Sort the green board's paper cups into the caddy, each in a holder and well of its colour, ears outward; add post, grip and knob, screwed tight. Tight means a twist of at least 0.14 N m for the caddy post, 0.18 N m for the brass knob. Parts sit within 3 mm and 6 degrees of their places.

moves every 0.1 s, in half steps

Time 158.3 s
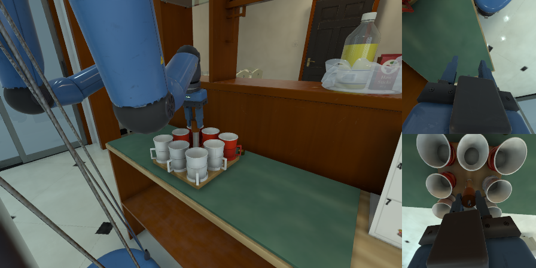C522 R495557409507599511589499455031e477517326 L422562440501600500402501478050e390520368

hold
hold
R500500500
hold
R500500500500500500519
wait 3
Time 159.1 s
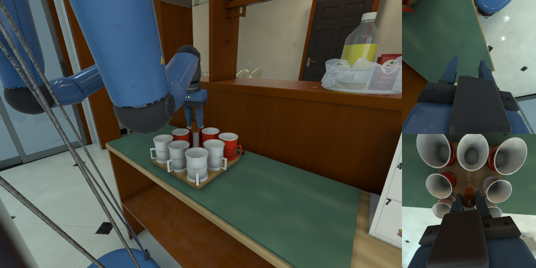C522 R495557409507599511589499455031e477517326 L422562440501600500402501479050e390520368

hold
hold
hold
hold
R500494500
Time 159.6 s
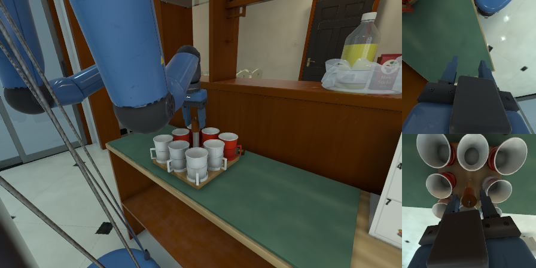C522 R495557409507599511589499455050e477517326 L422562440501600500402501479050e390520368

R500484500
R500470500
R502454500
R510452503500502500500
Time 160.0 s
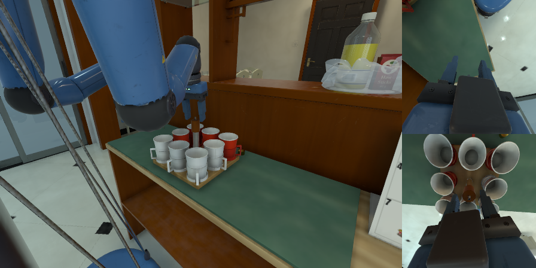C522 R496549409507599512589499455050e478517327 L422562440501600500402501479050e390520368

R524462507500504500500
R545474513500506500500
R569488520498510500500
R588498527498514502500
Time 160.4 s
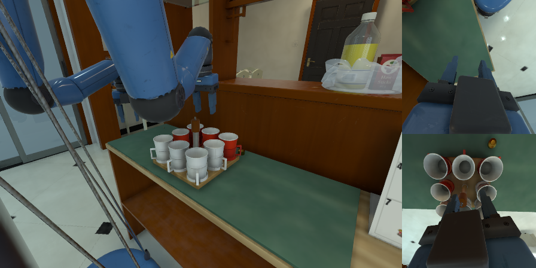C522 R507545413507599510586499449050e481515333 L422562440501600500402501478050e390520368

R604500532500516502500
R610500535500518500500
R610500533500518500500
R600506530500516500500
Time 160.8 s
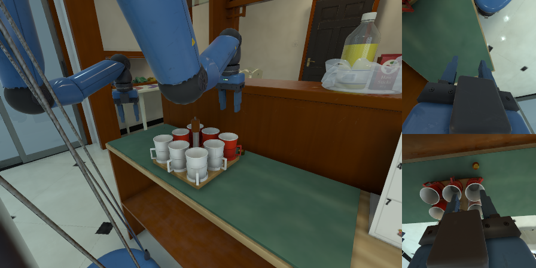C522 R531545420507599509579500438050e492509344 L422562440501600500402501478050e390520368

R585520525500512500500
R561542520502510500500
R537564512
R518576505500504498500
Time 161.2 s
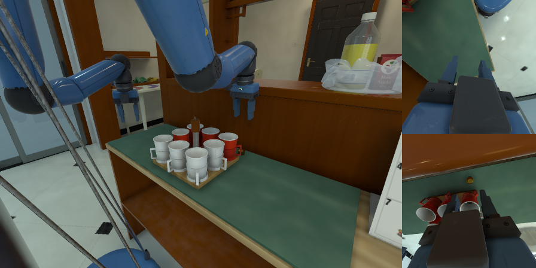C522 R543556423507599509575501434050e499504349 L422562440501600500402501479050e390520368

R506578502500502498500
R498564502
R496544500
R498524500
